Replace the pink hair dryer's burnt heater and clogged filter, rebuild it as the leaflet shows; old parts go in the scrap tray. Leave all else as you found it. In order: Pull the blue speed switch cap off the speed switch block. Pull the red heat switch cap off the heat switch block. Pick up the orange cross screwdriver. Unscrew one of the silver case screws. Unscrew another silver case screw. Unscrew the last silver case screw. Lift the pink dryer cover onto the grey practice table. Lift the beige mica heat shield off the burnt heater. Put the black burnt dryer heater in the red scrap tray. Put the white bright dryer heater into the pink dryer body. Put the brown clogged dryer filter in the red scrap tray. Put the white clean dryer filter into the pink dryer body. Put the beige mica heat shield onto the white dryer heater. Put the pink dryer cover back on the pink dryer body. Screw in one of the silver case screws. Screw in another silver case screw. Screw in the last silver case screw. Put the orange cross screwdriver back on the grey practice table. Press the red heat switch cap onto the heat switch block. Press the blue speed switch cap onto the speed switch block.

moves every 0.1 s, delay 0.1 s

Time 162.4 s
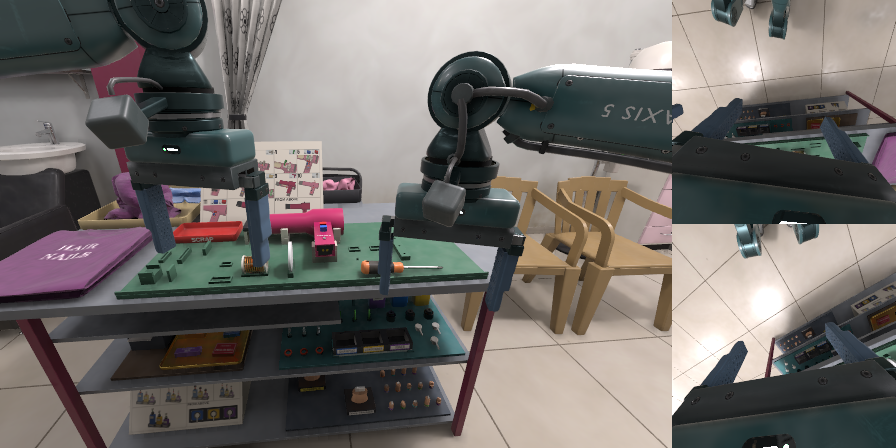C523 R528553319500600500403500524110e590509277 L464538319499600500403499524110e399500287 E514523

hold
R500498500 L500498500
R500494500e500494500 L500494500e500494500
R500487500e500487500 L500488500e500487500
R500481500e500481500 L500482500e500481500
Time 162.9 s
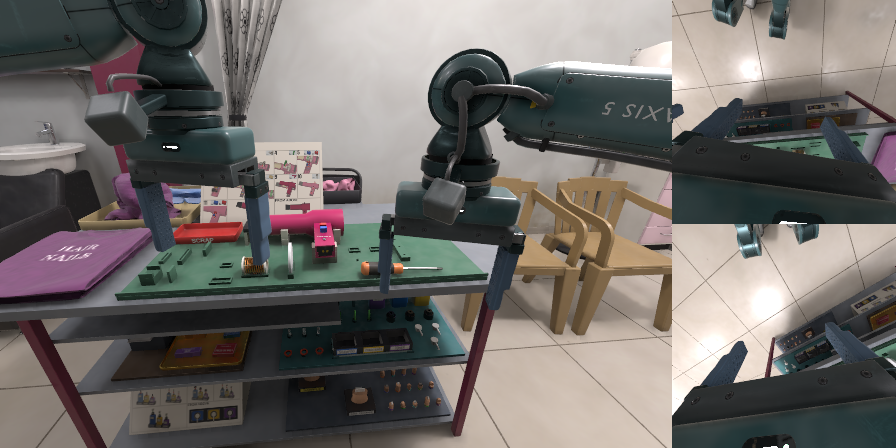C523 R528552319500600500403500524110e590509277 L464538319499600500403499524110e399499287 E514523

R500477500e500478500 L500477500e500479500
R500474500e499477500 L500473500e501477500
R500475500e499477500 L500475500e501478500
R500478500e500478500 L500478500e500479500
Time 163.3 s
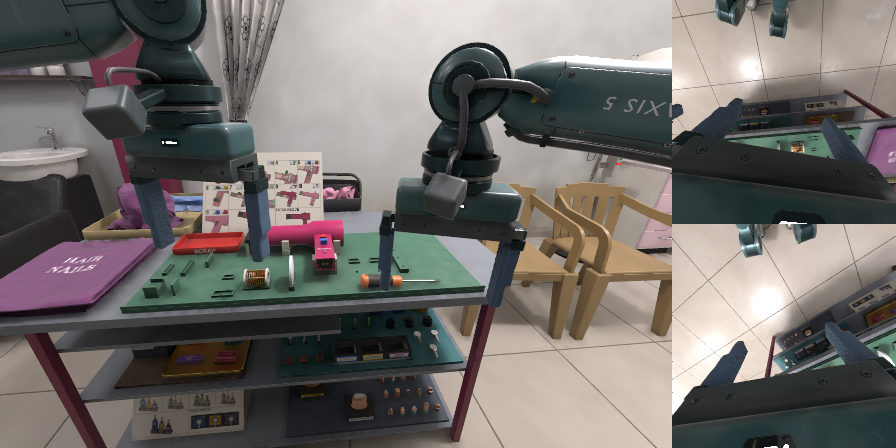C523 R528551319500600500403500524110e589510277 L464536319499600500403499524110e399500287 E514523

R500480500e500479500 L500480500e500479500
R500480500e500480500 L500480500e500479500
R500480500e500480500 L500479500e500479500
R500479500e500479500 L500479500e500479500
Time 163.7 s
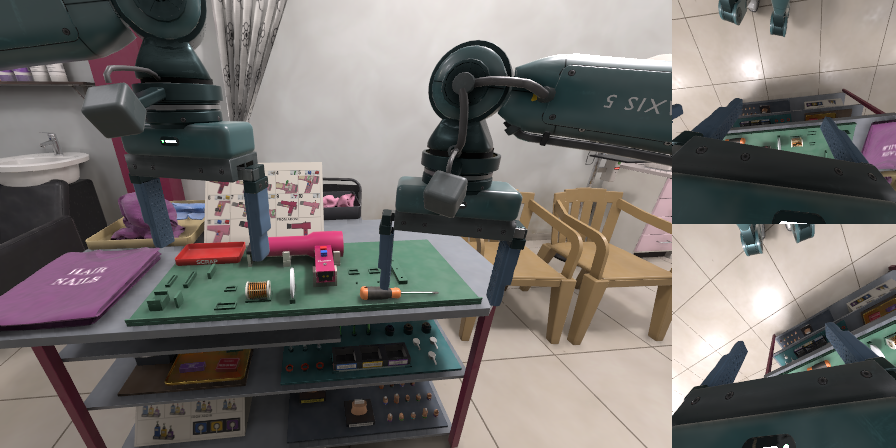C523 R528551319500600500403500524110e589509277 L464536319499600500403499524110e399499287 E514523

R500480500e500479500 L500480500e500479500
R500479500e500479500 L500479500e500479500
R500479500e500479500 L500479500e500479500
R500480500e500480500 L500480500e500479500
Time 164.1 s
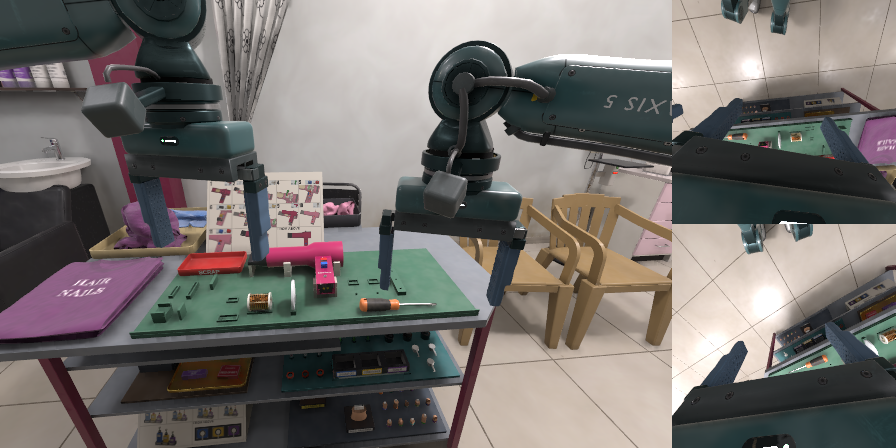C523 R528551319500600500403500524110e589510277 L464537319499600500403499524110e399500287 E514523

R500481500e500480500 L500481500e500480500
R500481500e500480500 L500481500e500480500
R500484500e501481500 L500484500e499481501
R500490500e502487501 L500490500e499486501
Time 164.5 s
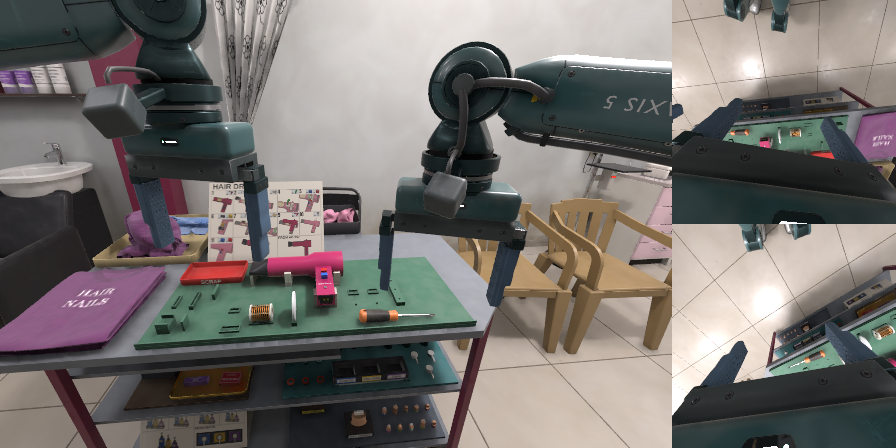C523 R528552319500600500403500524110e590510277 L464538319499600500403499524110e399500287 E514523

hold
hold
hold
hold
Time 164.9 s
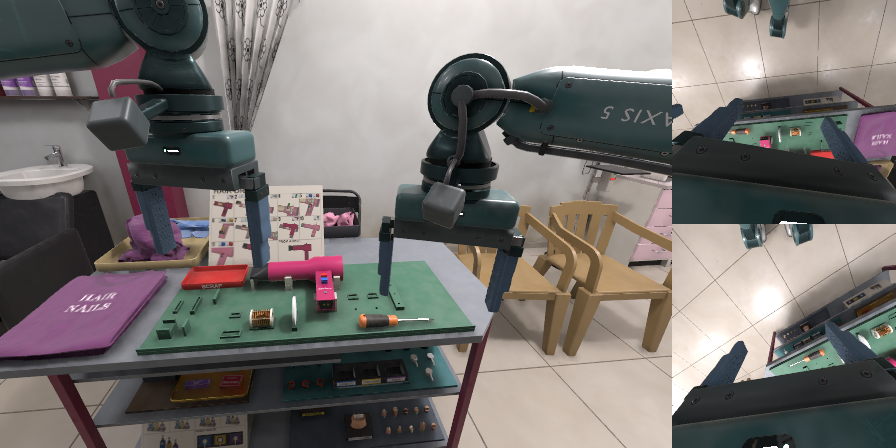C523 R528553319500600500403500524110e590510277 L464538319499600500403499524110e399500287 E514523

hold
B501500500
R500500500 B506502503
B514505507
B524508512
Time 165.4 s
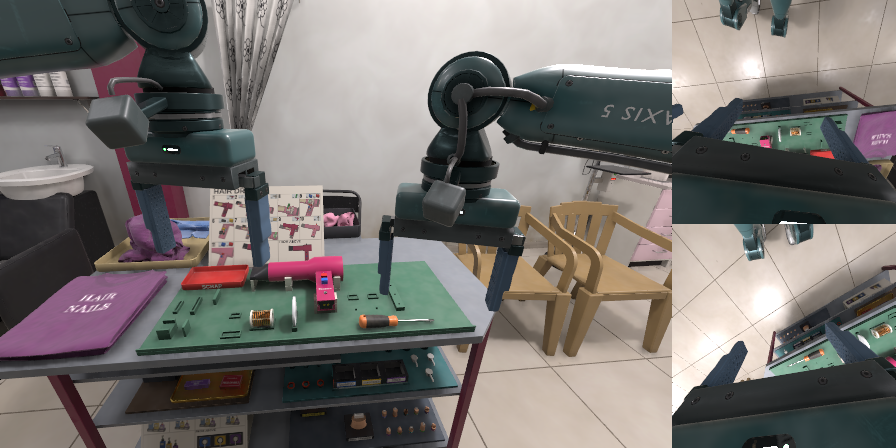C523 R528553319500600501403500524110e589510279 L464538319499600501403499524110e398500289 E514523

B533510516
B541513519
B548515523
B553518526
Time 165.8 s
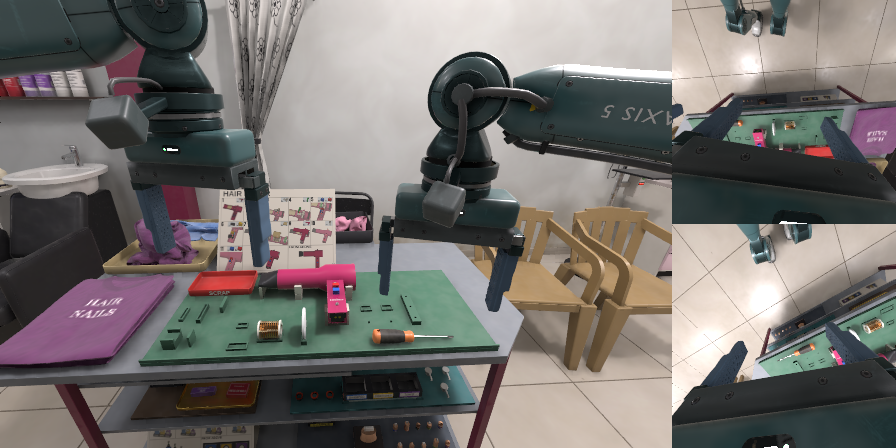C523 R528553319500600501403500524110e589510281 L464538319499600501403499524110e398500290 E514523

B558519528
B562521530
B565522532
B566522532
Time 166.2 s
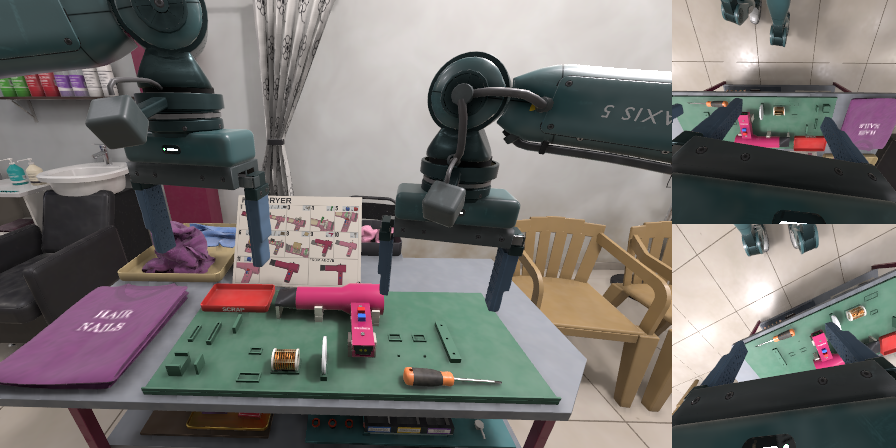C523 R528553319500600500403500524110e590510277 L464538319499600500403499524110e399500287 E514523

B565522532
B564522531
B561521530
B558519528
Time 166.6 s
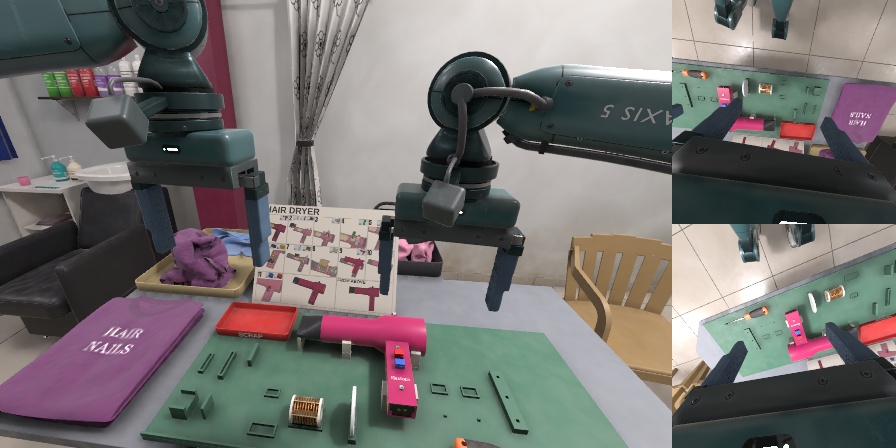C523 R528553319500600500403500524110e589510281 L464538319499600500403499524110e398500290 E514523

B552517525
B546515522
B539513519
B532510516
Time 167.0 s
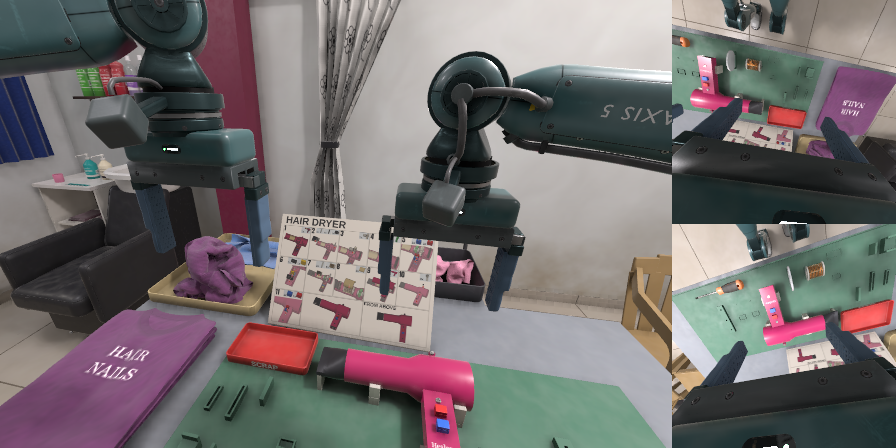C523 R528553319500600500403500524110e590510277 L464538319499600500403499524110e399500287 E514523

B523507512
B514504507
hold
hold
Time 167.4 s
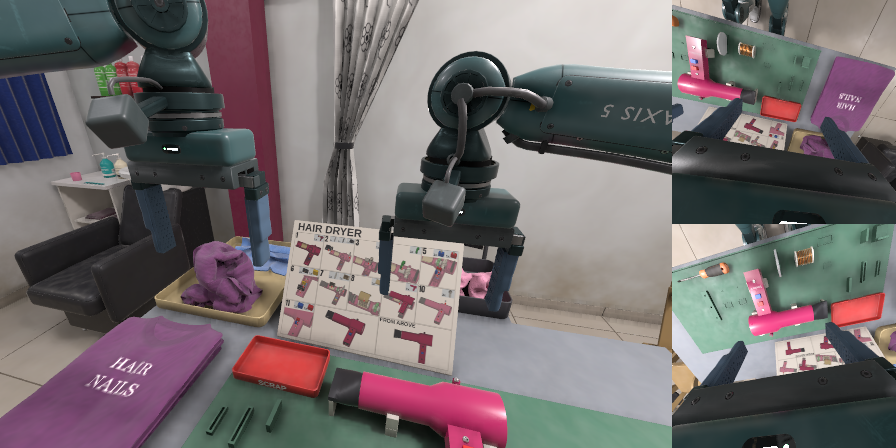C523 R528553319500600500403500524110e590510277 L464538319499600500403499524110e399500287 E514523

B500500500
E495510
E482536
E467568
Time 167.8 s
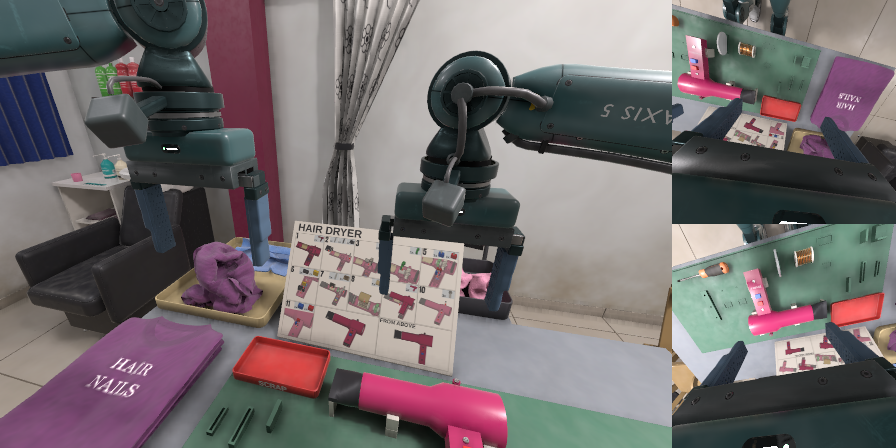C526 R526552320500600500402500522110e589509279 L462537318499600500402499522110e398499285 E513526

E455592
E453596
E461578
hold
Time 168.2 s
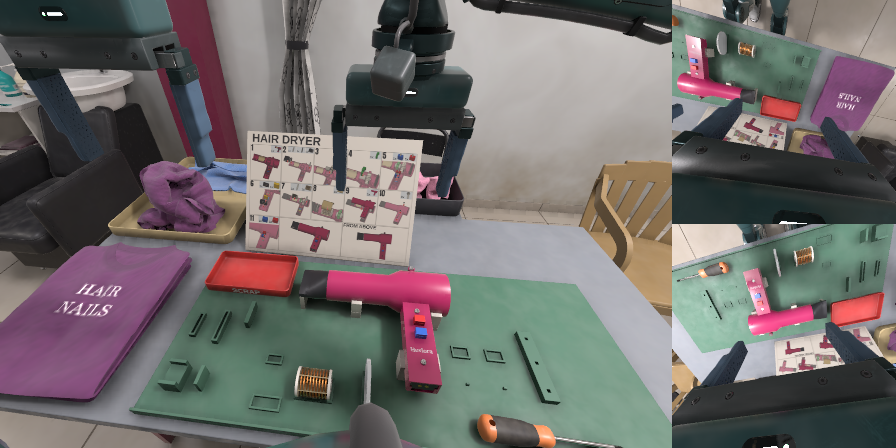C545 R511544326500600500400500505110e579501296 L448530314499600500400499506110e389491270 E503545

hold
hold
hold
hold
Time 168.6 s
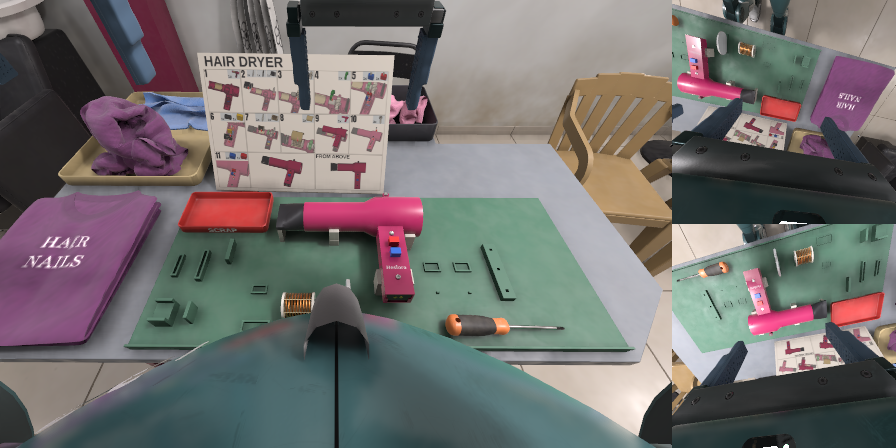C552 R505542328500600500400500499110e575499302 L443528312499600500400499500110e387489266 E500552

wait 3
R499501499499500501500
R497501497497501503500
R496502494495502506500
R494502491493502509500e509504499
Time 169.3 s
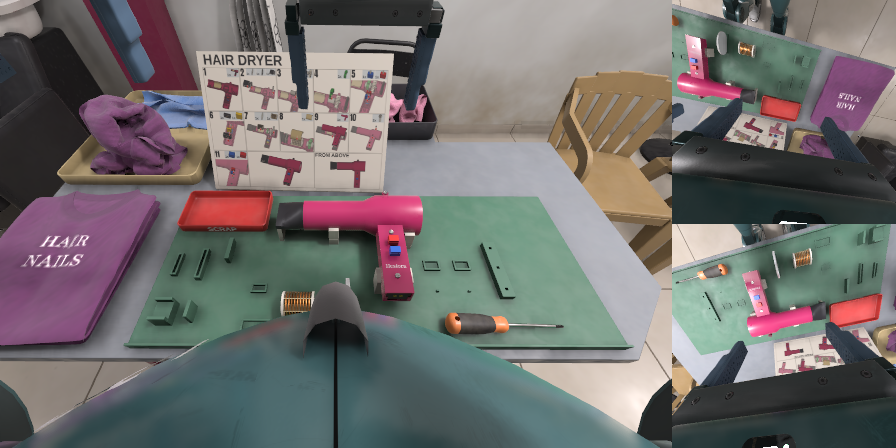C552 R504543326496600496400496501110e576501302 L443528312499600500400499500110e387489265 E500552

R491502488491503511500e511504499
R489500486489504514500e513506499
R487498483487506517500e516511500
R486495483485508519500e519513499
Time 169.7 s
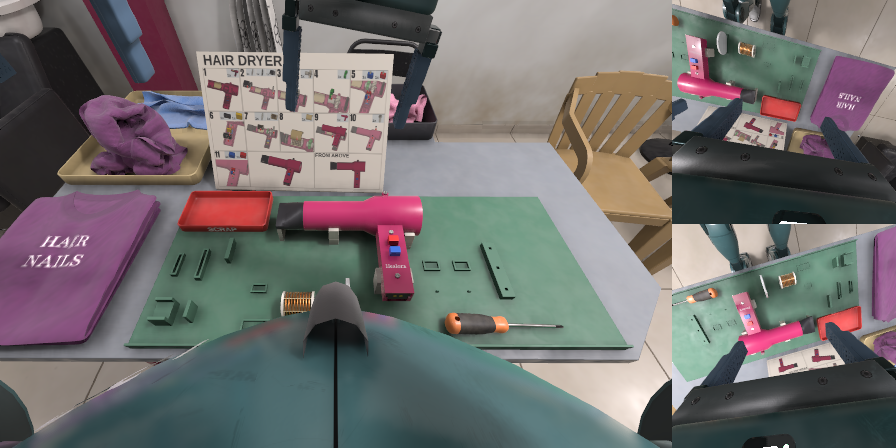C552 R499543320475595482403476509110e582503302 L443528312499600500400499500110e387489265 E500552

R485490482482509520500e520514498
R485483483479511522500e521515497
R486477485477513524500e524517495
R488471489475516524500e526518493
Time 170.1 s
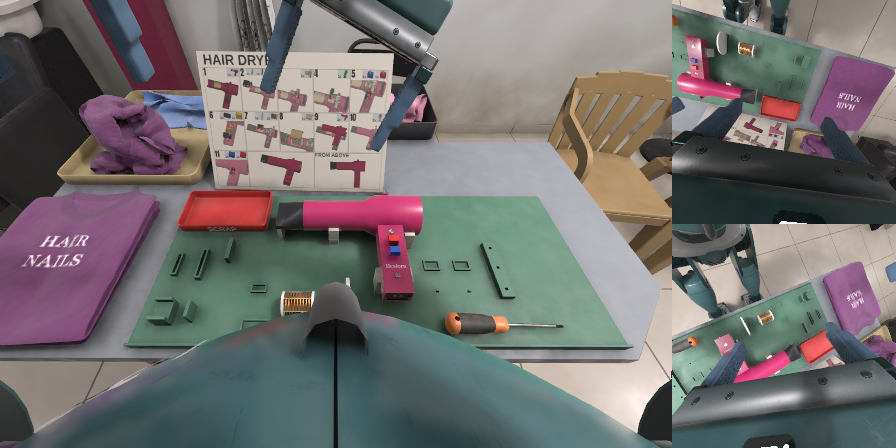C552 R493536313442573463419453535110e591510300 L443528312499600500400499500110e387489265 E500552

R491465495472518525500e526519492
R495460504470520525500e527521490
R502458513468521525500e528522487
R510458522465523524500e528521484
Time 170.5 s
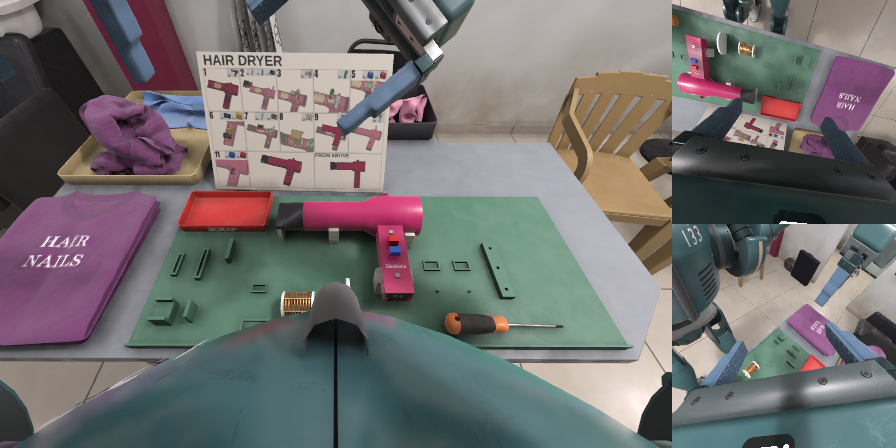C552 R491519314412528462453454576110e603518296 L443528312499600500400499500110e387489265 E500552

R518460532463524523500e528520481
R526466540461525522500e527520479
R535476548458526521500e526521477
R543487553456526520500e526522474
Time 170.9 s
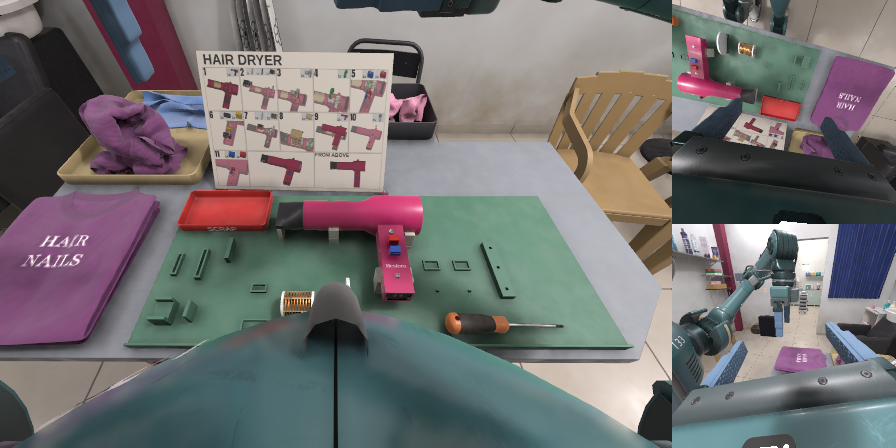C552 R502505331401483496496500600110e615526287 L443528312499600500400499500110e387489265 E500552

R550501553455525519500e524520472
R554516551454524517500e522516470
R557530546453523516500e520515469
R558544537452522515500e517514467
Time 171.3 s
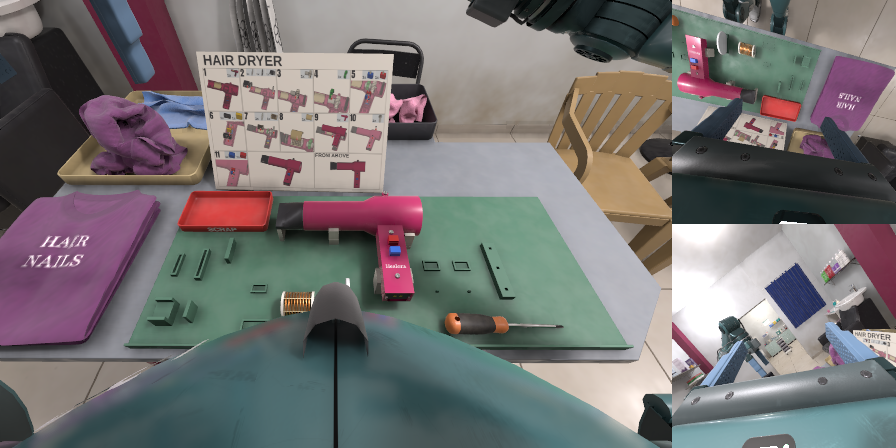C552 R521508350413473541519559579110e624534274 L443528312499600500400499500110e387489265 E500552

R557554526452520513500
R553562513452518512500
R548566500453516512500e512506466
R541568487454514511500e510506466
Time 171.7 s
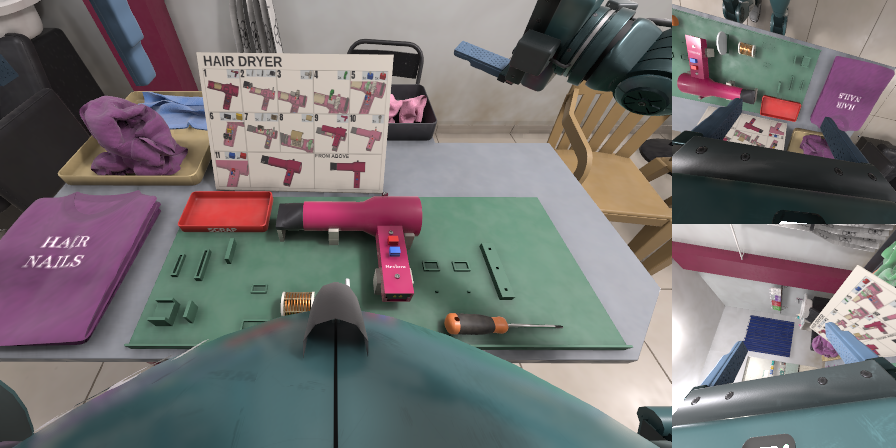C552 R545533360434501575517598513110e631537259 L443528312499600500400499500110e387490266 E500552

R534567474456512511500
R527561464457510510500
R521555457459508509500
R514547452462507509500
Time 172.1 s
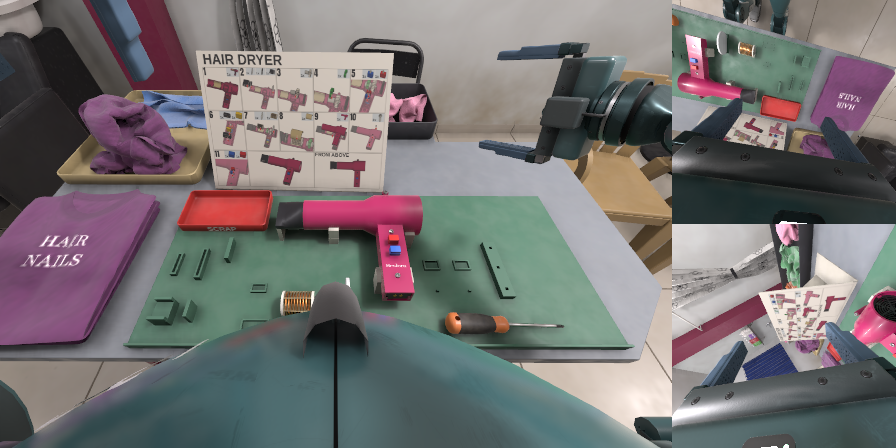C552 R560563345443546568496582443110e633537245 L443527312499600500400499500110e387489266 E500552

R509540449464506509500
R505532448467504509500
R502524449470502508500
R499516452473501507500
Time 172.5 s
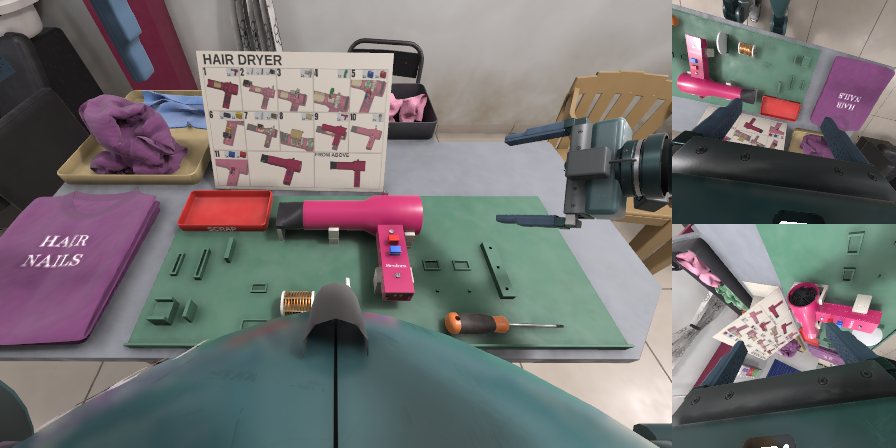C552 R563577323440566544483543411110e634535233 L443528312499600500400499500110e387489265 E500552

R497511457476501507500e498493484
R497507463480501506500e498491487
R497504468483500505500
R497501474487500504500
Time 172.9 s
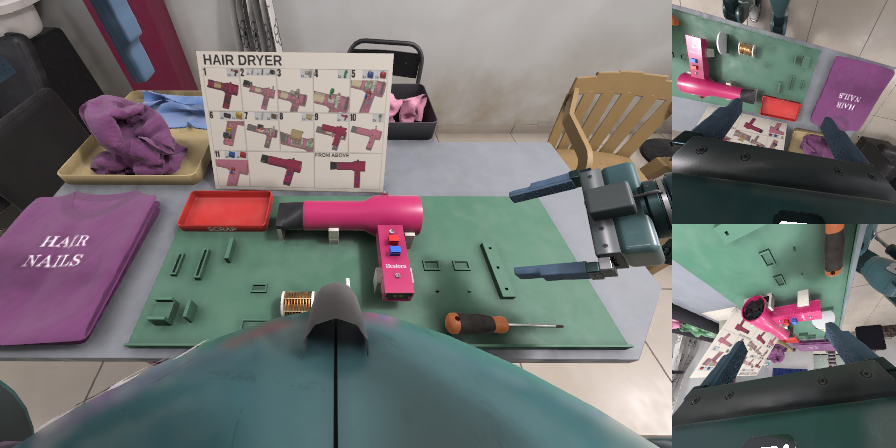C552 R562581307434571525479515403110e633533227 L443528312499600500400499500110e387489266 E500552

R498500481490500503500
R498500487493500503500
R499500493
hold
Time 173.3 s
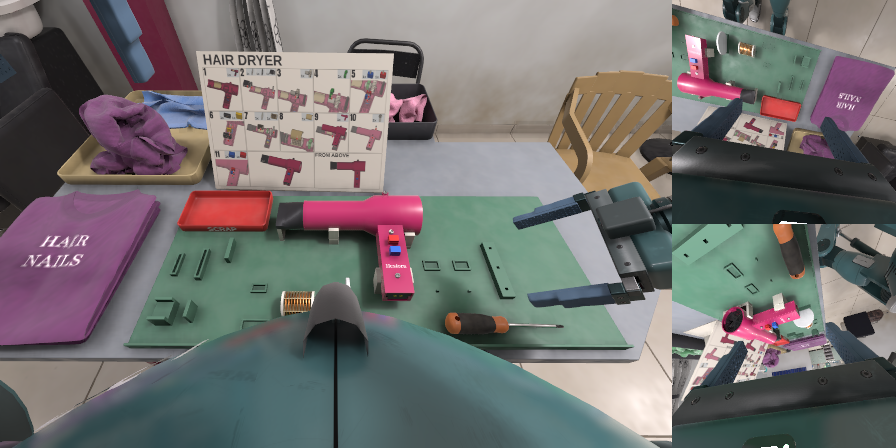C552 R561581299431570516478500402110e633532224 L443528312499600500400499500110e387489265 E500552

R500500500
hold
hold
R489506503500500502460 L512509501500500500460
R477513506501501505460 L525518502500500500460
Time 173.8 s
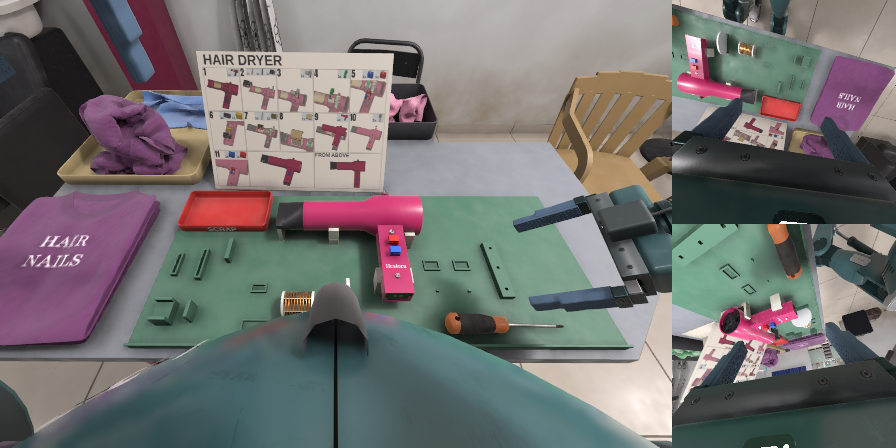C552 R559582300430570516478500402105e633532226 L445529312499600500400499500107e388489267 E500552

R470517508502501508460 L536526503500500500460
R468518508502502509460 L542530503500500500460e524491521
R466519508502502508460 L545531503500500499460e529490523
R466519508502502508460 L545532503500500499460e531492525
